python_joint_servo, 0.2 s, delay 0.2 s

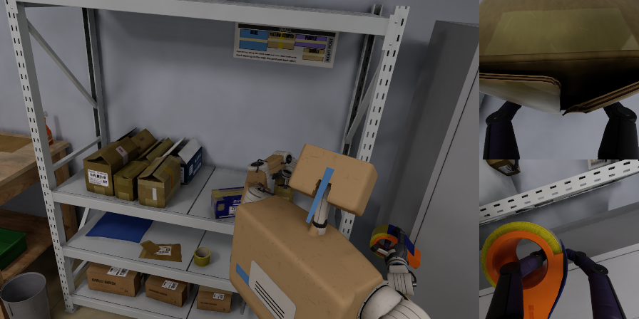R joints 20 11 -41 127 -1 -39 40, 446 17 246, 75 66 7, 16 -29 94, 20, tips 0 -22 145, 0 14 147. L joints 75 57 -63 46 -48 -37 16, 552 710 92, 46 54 -70, -76 65 0, 106, tips 0 66 146, 0 -56 147. Torso joints 489. Base. Camera -600 -496 976, 52 74 -43, 84 -54 7
right.servo_j([0.341, 0.193, -0.723, 2.221, -0.022, -0.683, 0.695])
right.gripper.move(0.020)
right.move_thumb(0.000, -0.022, 0.145)
right.move_index(0.000, 0.014, 0.147)
left.servo_j([1.314, 0.994, -1.102, 0.805, -0.840, -0.645, 0.272])
left.gripper.move(0.106)
left.move_thumb(0.000, 0.066, 0.146)
left.move_index(0.000, -0.056, 0.147)
torso.move(0.489)
base.move(0.000, 0.000, 0.000)

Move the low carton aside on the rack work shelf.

right.gripper.move(0.005)
right.move_thumb(0.000, 0.006, 0.132)
right.move_index(0.000, -0.022, 0.125)
left.servo_j([1.313, 0.995, -1.102, 0.806, -0.840, -0.645, 0.272])
left.gripper.move(0.090)
left.move_thumb(0.000, 0.055, 0.147)
left.move_index(0.000, -0.044, 0.147)
